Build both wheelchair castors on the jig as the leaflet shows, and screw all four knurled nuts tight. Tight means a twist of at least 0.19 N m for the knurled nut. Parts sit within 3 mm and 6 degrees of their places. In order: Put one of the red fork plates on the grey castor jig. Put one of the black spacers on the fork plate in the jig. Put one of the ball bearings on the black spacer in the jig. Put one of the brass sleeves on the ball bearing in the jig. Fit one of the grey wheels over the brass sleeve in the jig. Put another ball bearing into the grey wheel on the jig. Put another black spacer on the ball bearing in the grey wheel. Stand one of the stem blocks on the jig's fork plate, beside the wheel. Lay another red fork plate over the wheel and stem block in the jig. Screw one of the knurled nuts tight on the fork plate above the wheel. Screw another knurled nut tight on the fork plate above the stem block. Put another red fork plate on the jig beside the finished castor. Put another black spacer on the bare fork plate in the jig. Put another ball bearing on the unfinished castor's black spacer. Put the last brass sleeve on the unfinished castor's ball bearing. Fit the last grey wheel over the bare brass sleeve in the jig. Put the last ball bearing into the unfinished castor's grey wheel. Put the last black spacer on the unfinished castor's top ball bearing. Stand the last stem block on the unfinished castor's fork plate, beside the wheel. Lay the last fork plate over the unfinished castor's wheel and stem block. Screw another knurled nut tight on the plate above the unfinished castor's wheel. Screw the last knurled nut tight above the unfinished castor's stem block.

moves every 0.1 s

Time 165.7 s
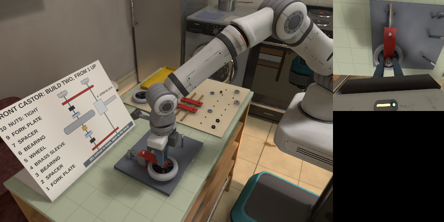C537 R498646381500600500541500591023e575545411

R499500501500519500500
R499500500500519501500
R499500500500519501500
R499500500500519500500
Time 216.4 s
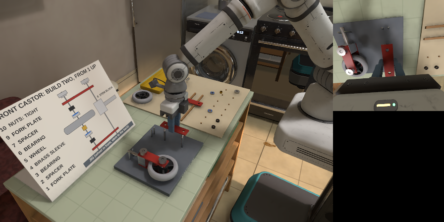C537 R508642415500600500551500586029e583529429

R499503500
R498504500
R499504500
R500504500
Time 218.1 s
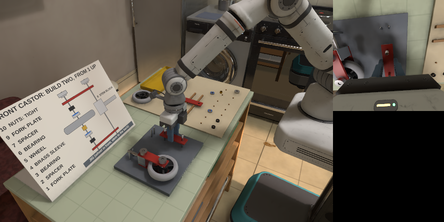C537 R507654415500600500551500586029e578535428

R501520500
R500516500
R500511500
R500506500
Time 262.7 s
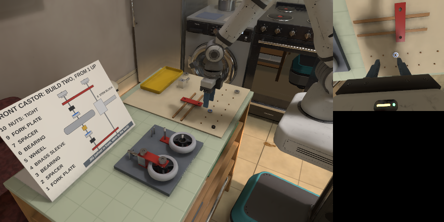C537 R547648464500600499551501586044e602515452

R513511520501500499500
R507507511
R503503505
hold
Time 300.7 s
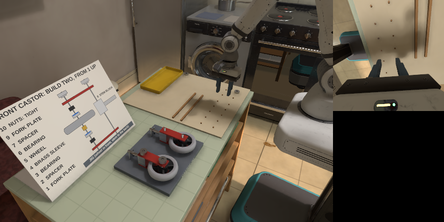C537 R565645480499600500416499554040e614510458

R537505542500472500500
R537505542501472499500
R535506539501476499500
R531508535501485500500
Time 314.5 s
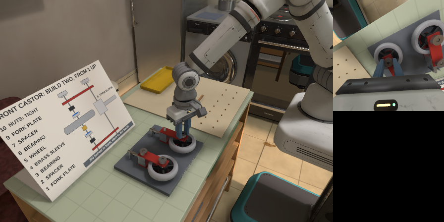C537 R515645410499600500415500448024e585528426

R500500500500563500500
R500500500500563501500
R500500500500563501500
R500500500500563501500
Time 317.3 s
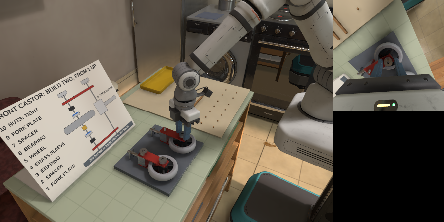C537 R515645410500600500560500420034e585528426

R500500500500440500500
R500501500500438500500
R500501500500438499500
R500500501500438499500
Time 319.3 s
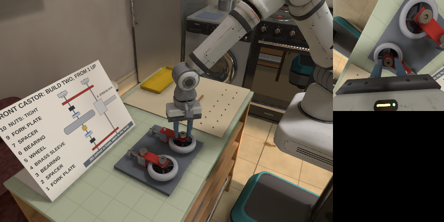C537 R515645410499600500404500471034e585528426

R500500501500437500500
R500500500500438500500
R500499500500438500500
R500499499500441500479
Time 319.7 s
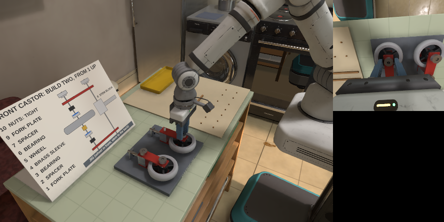C537 R515645410500600500462500408034e585528427

R500500499500460500500
R500500499500485500500
R500501500500519500500
R500501500500546500500
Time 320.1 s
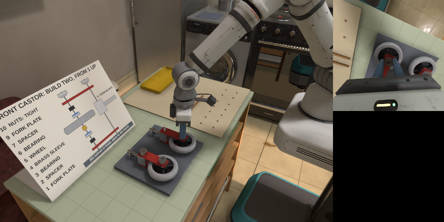C537 R515645410500600500486500401025e585528426

R501501500500560500500
R501501500500564500500
R501501499500564500500
R501501499500563500500
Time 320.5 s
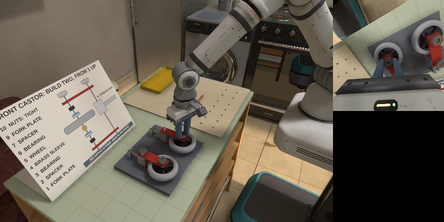C537 R515645410499600500415500447025e585528426

R501501499500563500500
R500501499500563500500
R500501499500563501500
R500502499500563501500
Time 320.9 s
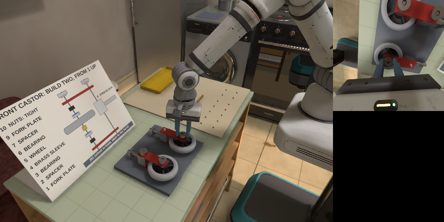C537 R515645411500600501405499532025e585528426

R500502499500563501500
R500502499500563500500
R500502500500562501500
R500502500500563501500
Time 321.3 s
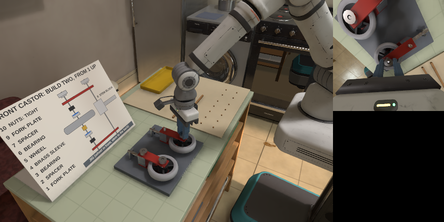C537 R515645410500600501464499593025e585528426

R500501500500563500500
R500501500500563500500
R500501500500563501500
R500501500500563501500
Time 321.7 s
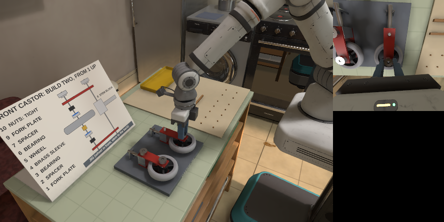C537 R515646410500600501550499587025e585528426

R500501500500563500500
R500502500499563500500
R500502500499563501500
R500502501500563501500
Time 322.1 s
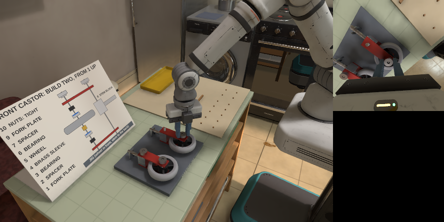C537 R515646410500600500599499516025e585528426

R500501501500563501500
R501501501500563501500
R501501501500563501500
R501502501500559500500
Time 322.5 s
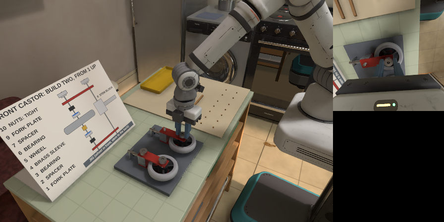C537 R515646410500600500575500434025e585528426

R501502501500538500500
R501501500500516500500
hold
hold
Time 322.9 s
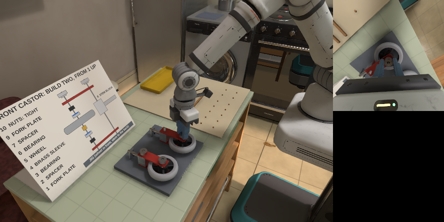C537 R515646410500600500548500412025e585528426

R501501500500497500515
R502501500500492500510
R502502500501472500500
R500500500501452500500
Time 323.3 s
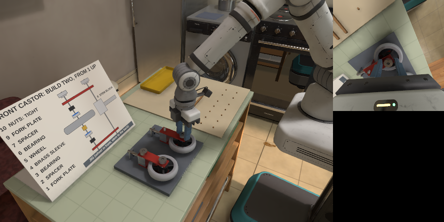C537 R516646410500600500561500421035e585528426

R500500500500440500500
R500500500500438499500
R500500500500438500500
R499500500500438500500
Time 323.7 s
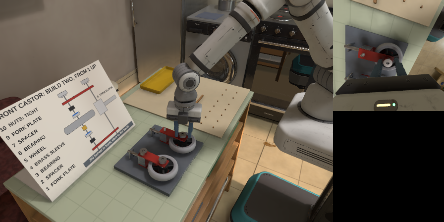C537 R516646410500600500600500494035e585528426

R499499500500438500500
R500500500500438499500
R500500500500438499500
R500500501500438500500
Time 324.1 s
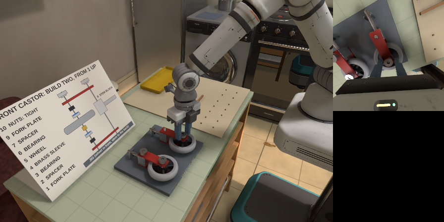C537 R516646410500600500568499573035e585528426

R500499501500438500500
R500499500500438500500
R499499500500438500500
R499500500501438500500
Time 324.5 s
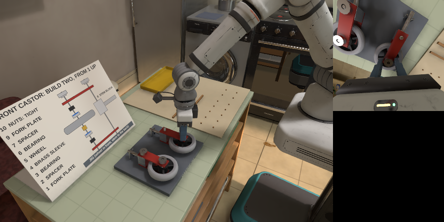C537 R515646410500600500488500599035e585528426

R500500500501438500500
R501500499500438500500
R501499500500438500500
R500499500500438500500
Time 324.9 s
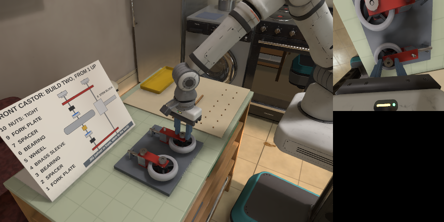C537 R515646411499600500416499555035e585528426

R500500500501438500500
R500500500501438500500
R501500500500438500500
R500500500500438499500
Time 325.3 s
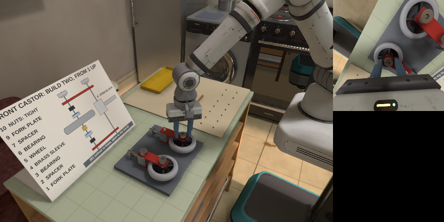C537 R515646410499600500404499471035e585528426

R500500500500438500500
R500500499500438500500
R501499499500438500500
R500499499500442500479
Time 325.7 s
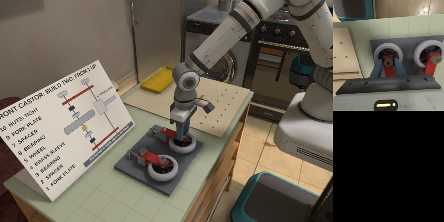C537 R515646410500600500461500408035e585528426

R500500500500460500500
R500500501500485500500
R500500500500519500500
R500500500500546500500
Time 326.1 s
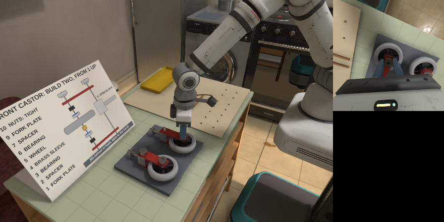C537 R515646410500600500485500401024e585528426

R499500500500560500500
R499500500500563500500
R500500500500563501500
R500500501500563501500
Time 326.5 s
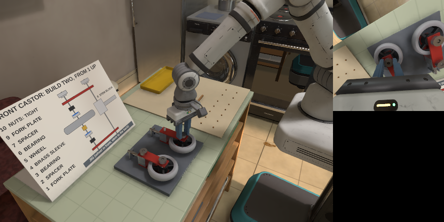C537 R515646410499600500415500447024e585528426

R500500501500563500500
R500500501500563500500
R500500500500563500500
R500501500500563500500
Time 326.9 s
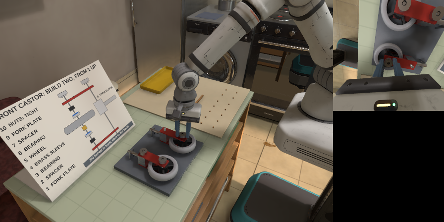C537 R515646410500600501405500532024e585528426

R500501500500563501500
R500501500500563501500
R500501500500563500500
R501501500500563500500
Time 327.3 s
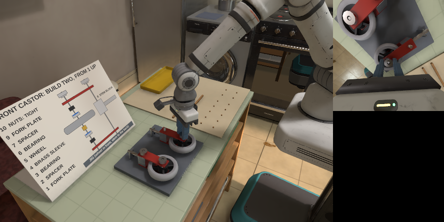C537 R515646410500600501465499594024e585528426

R501501500500563500500
R501501500500563500500
R501500499500563500500
R501500499500563500500
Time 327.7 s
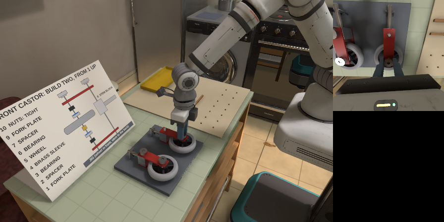C537 R515646410500600501551499586024e585528426

R501500499500563500500
R501500498500563501500
R500500498500563501500
R500500498499563501500
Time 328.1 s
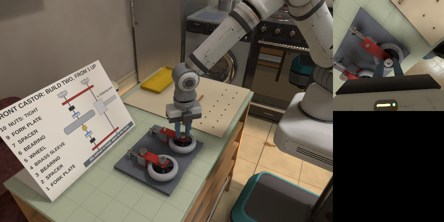C537 R515646410500600501599499515024e585528426

R500500498499563501500
R500500498499563501500
R500500498500563501500
R500500498500559501500
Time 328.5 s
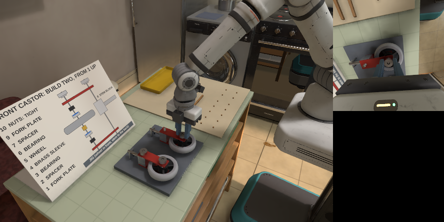C537 R515646410500600500574500433024e585528426

R500500498500538501500
R499500499500515501500
hold
hold
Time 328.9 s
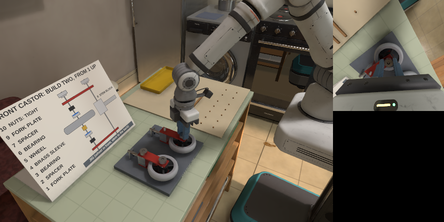C537 R515646410500600500548500412024e585528426

R499500499500498500515
R499500499500492500510
R499500499500472500500
R500500500500452500500
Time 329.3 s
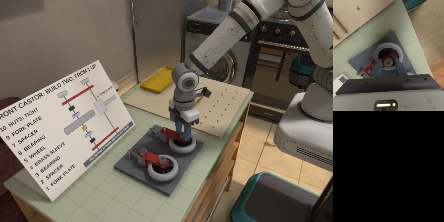C537 R515646410500600500561500421036e585528426

R500500500500440500500
R500500500500438500500
R500500500500438500500
R500499499500438500500
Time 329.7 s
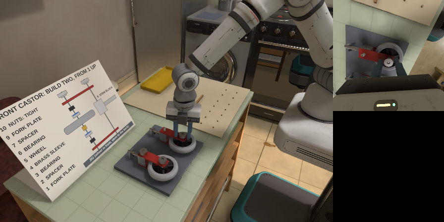C537 R515646410500600500600500494034e585528426

R500500499500438500500
R500500500500438500500
R500500501500438500500
R500500501500438500500
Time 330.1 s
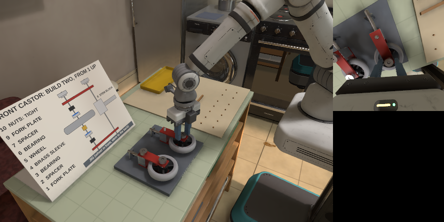C537 R515646410500600500569500573034e585528426

R500500500500438500500
R500500500501438499500
R500499500501438500500
R500499500500438500500
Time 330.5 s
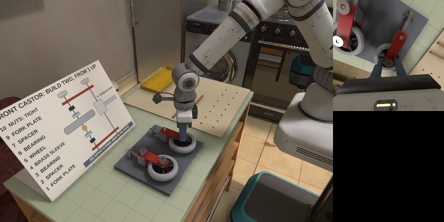C537 R515646410500600501489499599034e585528426

R501499500500438500500
R500500500500438499500
R500500499501438500500
R500500500500438500500
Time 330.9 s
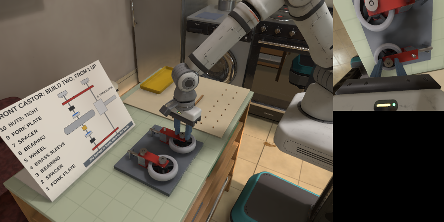C537 R515646410499600501416499555034e585528426

R501500500500438500500
R500500500500438500500
R500500500501438500500
R500500500501438500500
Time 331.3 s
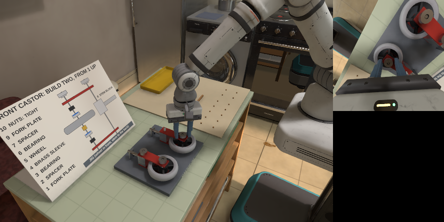C537 R515646410499600500404499471034e585528426

R500500500500438500500
R500500501500438500500
R500499501500438500500
R500499501500441500479
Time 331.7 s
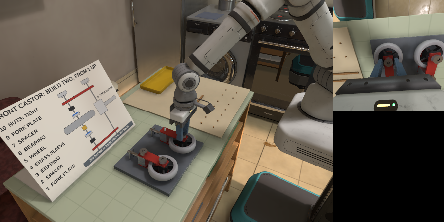C537 R515646410499600500461500408034e585528426

R500499500500460500500
R500500500500481500500
hold
hold
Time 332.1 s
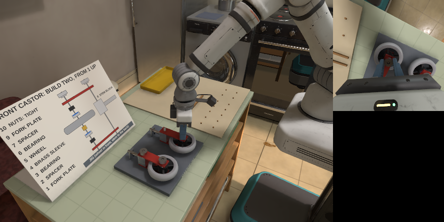C537 R515646410499600500497500400023e585528426

hold
hold
hold
R500500500500524500500
R501500501500548500500
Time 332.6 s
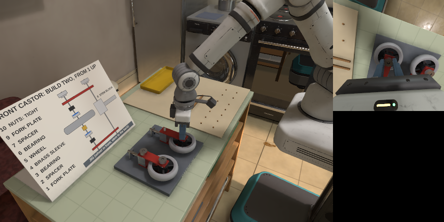C537 R515646410499600500476500403023e585528426

R501500501500561500500
R500500500500562500500
R500500500500562500500
R500501500500561500500
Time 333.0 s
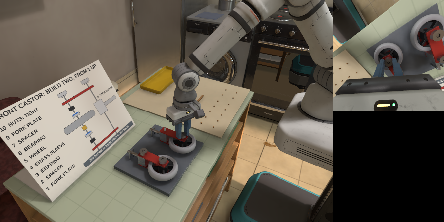C537 R515646410499600500410500455023e585528426

R500501500500562500500
R500501500500562500500
R500501500500562501500
R500501500500562501500
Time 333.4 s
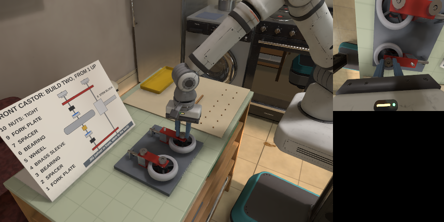C537 R515646410500600501408499540023e585528426

R499501500500562501500
R499501500500562501500
R500501500500562501500
R500501500500562501500
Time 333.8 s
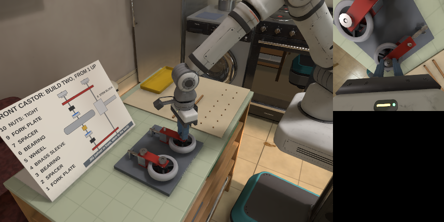C537 R515646410500600501472499596023e585528426

R500501500500562501500
R500501500500559501500
R500501500500545501500
R500501500500529500500
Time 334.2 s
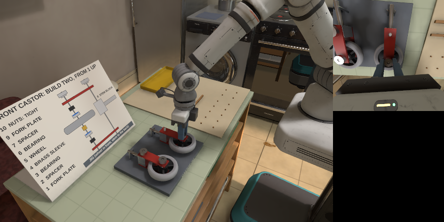C537 R515646410500600501542499591023e585528426

R500500500500521500500
R500500500500519500500
R500501500500519500500
R500501499500519500500
